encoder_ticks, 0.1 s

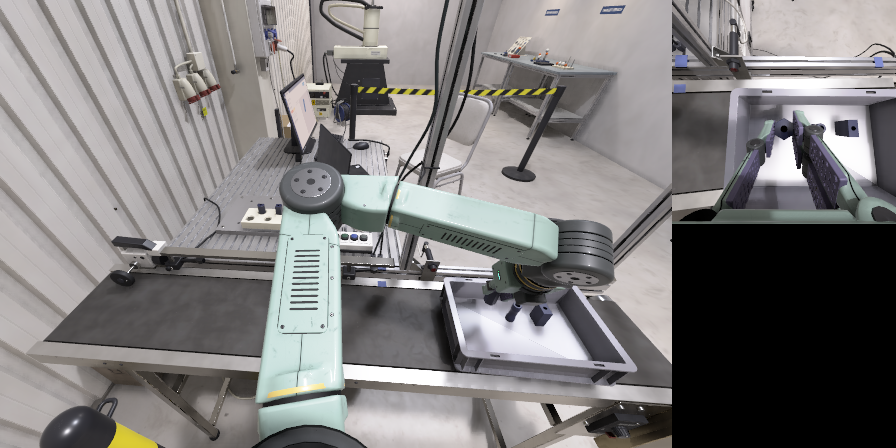R joints 6 106 86 119 101 87 -106, 479 -444 125, 38 -25 -89, -37 -92 10, 21. Torso joints 611. Base. Camera 239 -21 582, 75 -19 -63, -25 -97 0
2113,3254,3023,3407,3196,3038,841,21,611,0,0,2048

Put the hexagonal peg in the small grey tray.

2123,3227,3068,3415,3242,3016,817,12,611,0,0,2048
